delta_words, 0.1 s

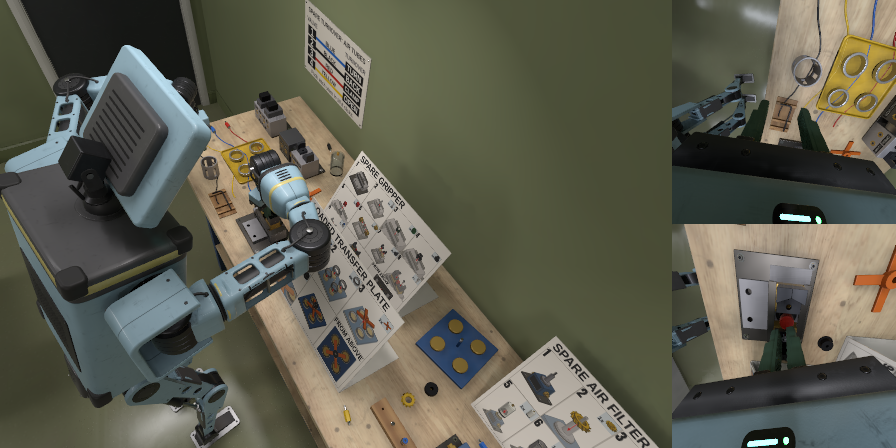R -137 1071 872, 0 100 1, 65 0 76, 9. L -387 998 1065, 1 100 0, 86 -1 51, 41. Base. Camera 1170, 5 79 62, 100 -6 0

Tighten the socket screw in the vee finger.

R down 1 cw 4 close 9 L right 0 tipaway 0 B500500500
